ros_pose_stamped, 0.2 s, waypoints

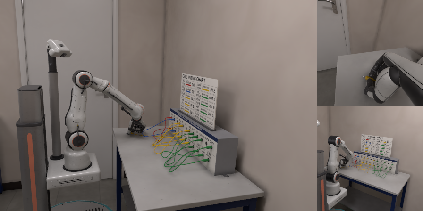R 455 241 2, -30 30 -91, 71 70 0, 0, tips 25 52 154, 26 78 156, 9 62 91, -14 58 81, -31 59 73. Base. Camera 16 -1390 573, 37 91 -20, 93 -37 4
pose: {position: {x: 0.4545, y: 0.2411, z: 0.0018}, orientation: {x: -0.376, y: -0.901, z: -0.082, w: 0.201}}
gripper: {position: 0.0000}
thumb: {thumb_x: 0.0247, thumb_y: 0.0525, thumb_z: 0.1542}
index: {index_x: 0.0261, index_y: 0.0783, index_z: 0.1558}
middle: {middle_x: 0.0090, middle_y: 0.0624, middle_z: 0.0907}
ring: {ring_x: -0.0142, ring_y: 0.0584, ring_z: 0.0813}
little: {little_x: -0.0307, little_y: 0.0588, little_z: 0.0735}
base: {forward: 0.0000, left: 0.0000, turn_left: 0.000}

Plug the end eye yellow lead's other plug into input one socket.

pose: {position: {x: 0.4579, y: 0.2364, z: 0.0227}, orientation: {x: -0.386, y: -0.897, z: -0.083, w: 0.200}}
thumb: {thumb_x: 0.0267, thumb_y: 0.0660, thumb_z: 0.1472}
index: {index_x: 0.0286, index_y: 0.0662, index_z: 0.1493}
middle: {middle_x: 0.0089, middle_y: 0.0633, middle_z: 0.0879}
ring: {ring_x: -0.0142, ring_y: 0.0599, ring_z: 0.0789}
little: {little_x: -0.0304, little_y: 0.0592, little_z: 0.0723}
base: {forward: 0.0001, left: 0.0000, turn_left: 0.000}
